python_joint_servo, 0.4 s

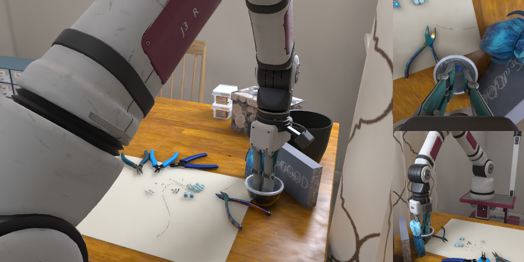R joints 21 43 13 96 -14 43 -72, 871 -112 42, 1 -1 -100, 95 -32 1, 14. Torso joints 305. Camera 196 -215 447, 85 34 -40, 37 -93 2
arm.servo_j([0.366, 0.743, 0.235, 1.672, -0.240, 0.745, -1.257])
arm.gripper.move(0.014)
torso.move(0.305)

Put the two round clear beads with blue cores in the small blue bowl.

arm.servo_j([0.361, 0.647, 0.290, 1.735, -0.248, 0.782, -1.325])
arm.gripper.move(0.016)
